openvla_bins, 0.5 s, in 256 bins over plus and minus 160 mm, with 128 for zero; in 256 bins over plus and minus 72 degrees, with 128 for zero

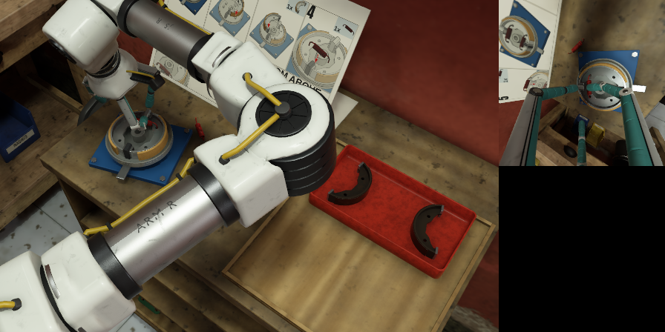R -203 -107 1041, 11 27 96, -73 67 -11, 65, tips 0 -16 200, 16 9 200, -71 41 200. Base. Camera 858, 0 -59 -81

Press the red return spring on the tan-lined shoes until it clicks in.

126 130 134 130 129 127 94 128 128 128 128 128 128 128 128 128 128 128 128
